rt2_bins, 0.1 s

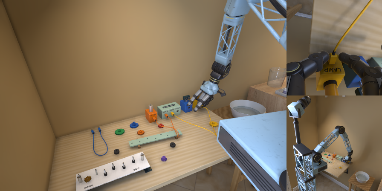R 712 -1 47, 12 28 -95, -42 88 21, 19, tips 0 -23 175, 30 103 172, 0 19 177, -30 104 172. Camera -198 491 610, 90 -9 -43, -14 -99 -7

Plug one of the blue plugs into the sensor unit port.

0 124 127 136 128 128 128 217 128 128 129 128 131 126 128 129 128 128 132 125
